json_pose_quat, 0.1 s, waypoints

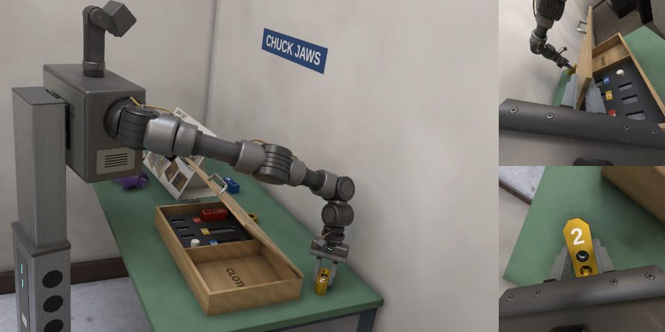R 532 -610 31, -15 -9 -98, -53 85 0, 35. L 365 -70 252, -3 -98 -18, -66 15 -74, 14. Base. Camera -556 -1457 880, 61 71 -35, 78 -62 12
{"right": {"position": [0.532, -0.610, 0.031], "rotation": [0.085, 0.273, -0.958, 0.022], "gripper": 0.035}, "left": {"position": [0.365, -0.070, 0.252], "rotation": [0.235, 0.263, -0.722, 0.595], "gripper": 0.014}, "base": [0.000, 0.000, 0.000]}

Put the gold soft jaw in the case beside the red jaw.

{"right": {"position": [0.532, -0.610, 0.033], "rotation": [0.084, 0.273, -0.958, 0.022], "gripper": 0.025}, "left": {"position": [0.366, -0.071, 0.253], "rotation": [0.233, 0.266, -0.721, 0.595], "gripper": 0.013}}
